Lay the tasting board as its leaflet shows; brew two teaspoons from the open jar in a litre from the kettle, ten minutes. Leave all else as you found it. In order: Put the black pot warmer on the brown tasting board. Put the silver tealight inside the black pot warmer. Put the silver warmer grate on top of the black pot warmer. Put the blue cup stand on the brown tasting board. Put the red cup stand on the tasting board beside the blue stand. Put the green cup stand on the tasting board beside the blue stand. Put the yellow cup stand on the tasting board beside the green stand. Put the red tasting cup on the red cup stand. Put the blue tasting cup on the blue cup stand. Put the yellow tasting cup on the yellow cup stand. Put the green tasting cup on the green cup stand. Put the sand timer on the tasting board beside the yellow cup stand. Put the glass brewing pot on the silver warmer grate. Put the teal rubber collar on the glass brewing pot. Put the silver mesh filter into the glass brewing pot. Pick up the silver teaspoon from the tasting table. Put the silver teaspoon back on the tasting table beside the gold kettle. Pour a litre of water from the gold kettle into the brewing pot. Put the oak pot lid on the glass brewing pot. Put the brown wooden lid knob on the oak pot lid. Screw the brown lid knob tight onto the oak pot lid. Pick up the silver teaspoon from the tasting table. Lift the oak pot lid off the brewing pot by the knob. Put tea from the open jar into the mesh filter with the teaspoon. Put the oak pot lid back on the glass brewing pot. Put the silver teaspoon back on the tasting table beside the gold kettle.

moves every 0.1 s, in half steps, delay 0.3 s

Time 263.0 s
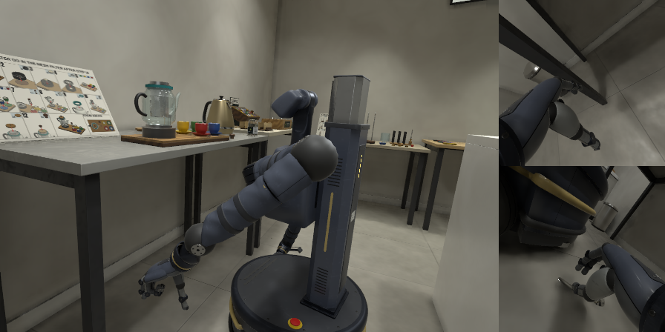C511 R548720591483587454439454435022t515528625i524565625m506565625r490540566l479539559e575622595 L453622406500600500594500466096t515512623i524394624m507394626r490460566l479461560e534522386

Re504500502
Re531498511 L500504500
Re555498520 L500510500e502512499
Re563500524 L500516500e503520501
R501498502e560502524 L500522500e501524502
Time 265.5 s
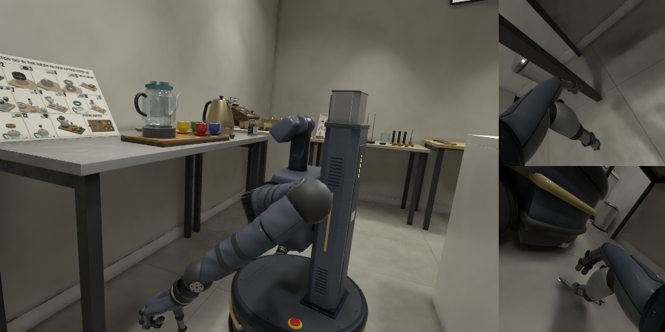C511 R549720591484587454439455435022t515528625i524565625m506565625r490540566l479539559e607626609 L453645406500600500594500466096t515512623i524394624m507394626r490460566l479461560e534544386

R513528494479504504500t500501500i500499500m500499500r500501500e459552465
R508526490483502503500e463544467
R501520487r500500501
R497516488
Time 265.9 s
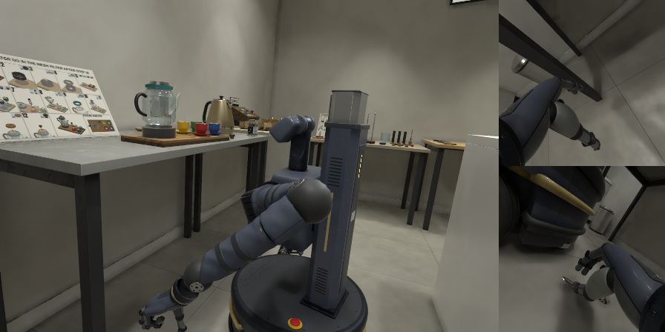C511 R551724590480581445439446442017t515531624i524564625m506563625r490540566l479539559e602634604 L453645406500600500594500466096t515512623i524394624m507394626r490460566l479461560e534544386

R498514489
R497512492
R497508495t500503500i500497500m500497500
R499506498t500505499i500498500m500498499r500500499
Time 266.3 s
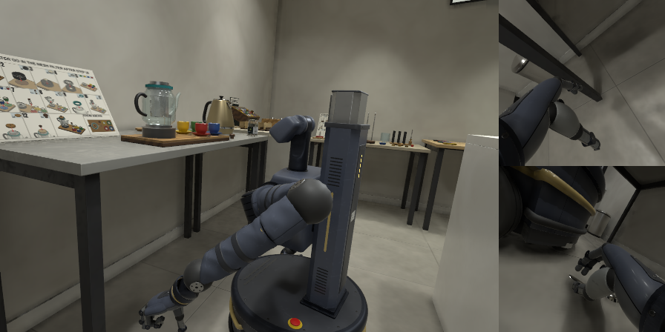C511 R551728587480579442439444444019t515530625i524564625m506564625r490540566l479539559e598638601 L453645406500600500594500466096t515512623i524394624m507394626r490460566l479461560e534544386

Rt500508498i499496499m500496498r500500497l500500498
R499504498t501510497i499495499m500495498
R499504498t501509498i499496499r500500497l501500497
Rr500500497
